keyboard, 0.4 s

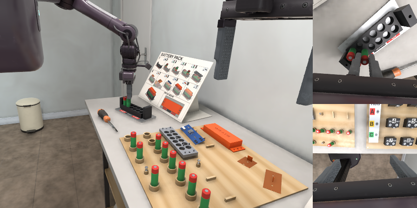R 131 55 261, 0 100 0, 50 0 -86, 110. L -114 303 946, 0 100 0, 0 0 -100, 17. Base. Camera 389, 2 34 94, 100 -5 0

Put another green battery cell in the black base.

L> f11 x17
